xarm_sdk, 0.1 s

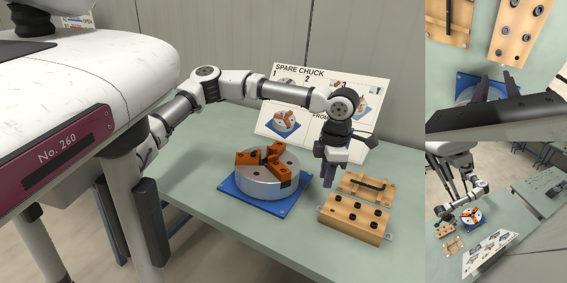R 540 -447 948, -1 1 -100, -97 -25 0, 32. Base. Camera -149 -406 1463, 79 33 -52, 36 -93 -4
arm.set_servo_cartesian([540.1, -446.7, 948.3, 179.8, 0.8, -75.4])
arm.set_gripper_position(249)
base.move(0.0, 0.0, 0.0)

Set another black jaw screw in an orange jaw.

arm.set_servo_cartesian([534.7, -479.8, 933.3, 179.9, 0.4, -75.4])
base.move(0.1, 0.1, 0.0)
